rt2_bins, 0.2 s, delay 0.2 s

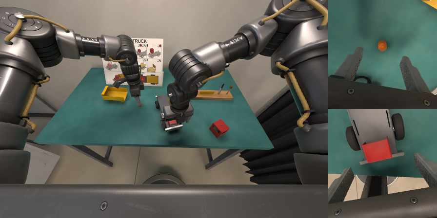R 390 -53 93, 5 1 -100, 25 -97 0, 104. L 569 150 65, 0 -1 -100, 99 17 0, 64. Base. Head 0 52. Camera 125 1 535, 62 0 -79, 0 -100 0

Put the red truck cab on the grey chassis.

0 128 110 129 128 129 101 13 128 128 128 128 128 128 106 128 128 128 128 128
